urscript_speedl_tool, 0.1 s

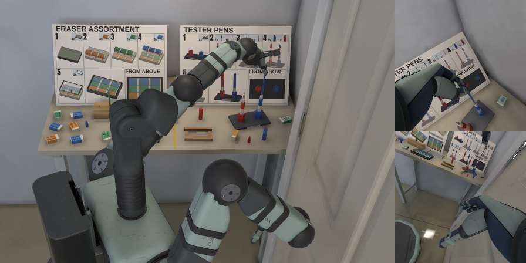R 199 1048 817, -41 91 6, 24 4 97, 81, tips 13 -10 103, 18 89 104, 3 89 105, -11 90 102. L 270 938 1404, 44 90 4, 0 4 -100, 0, tips 13 -32 105, 13 -48 106, 5 -37 60, -8 -34 54. Base. Camera 1158, 2 66 75, 100 -4 0

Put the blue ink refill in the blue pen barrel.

speedl(in_tool([0.000, 0.000, 0.000, 0.00, 0.00, 0.00]), a=5) # right
rq_move(0) # right
set_thumb([0.000, 0.000, 0.000]) # right
set_index([0.000, 0.000, 0.000]) # right
set_middle([0.000, 0.000, 0.000]) # right
set_ring([0.000, 0.000, 0.000]) # right
speedl(in_tool([-0.059, 0.006, 0.106, 0.00, 0.00, 0.00]), a=5) # left
rq_move(255) # left
set_thumb([0.000, 0.000, 0.000]) # left
set_index([0.000, 0.000, 0.000]) # left
set_middle([0.000, 0.000, 0.000]) # left
set_ring([0.000, 0.000, 0.000]) # left
set_base([0.000, 0.000, 0.00])
